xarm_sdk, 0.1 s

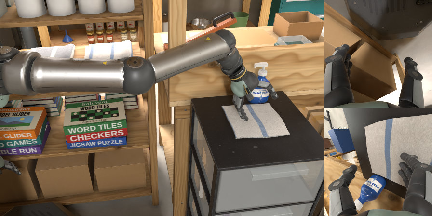R 671 -723 950, 39 -42 -82, -56 60 -57, 103, tips 0 -61 145, 23 60 147, 0 60 147, -23 60 147. L 98 244 439, 9 0 -100, -97 21 -9, 126, tips 0 75 145, 23 -74 147, 0 -74 147, -23 -74 147. Camera -237 -1004 1571, 64 50 -58, 61 -79 -1
right.set_servo_cartesian([671.1, -722.7, 949.7, -145.1, 0.1, -137.2])
right.set_gripper_position(696)
right.move_thumb(0.0, -61.2, 145.2)
right.move_index(23.0, 59.8, 147.0)
right.move_middle(0.0, 59.8, 147.0)
right.move_ring(-23.0, 59.8, 147.0)
left.set_servo_cartesian([97.7, 244.2, 438.7, -174.9, 1.0, -102.3])
left.set_gripper_position(850)
left.move_thumb(0.0, 75.3, 145.1)
left.move_index(23.0, -73.6, 146.7)
left.move_middle(0.0, -73.6, 146.7)
left.move_ring(-23.0, -73.6, 146.7)

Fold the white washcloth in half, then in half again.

right.set_servo_cartesian([671.2, -722.6, 944.0, -145.2, 0.1, -137.2])
right.set_gripper_position(699)
right.move_thumb(0.0, -61.1, 145.5)
right.move_index(23.0, 60.2, 146.9)
right.move_middle(0.0, 60.2, 146.9)
right.move_ring(-23.0, 60.2, 146.9)
left.set_servo_cartesian([97.7, 244.2, 438.5, -174.9, 1.0, -102.3])
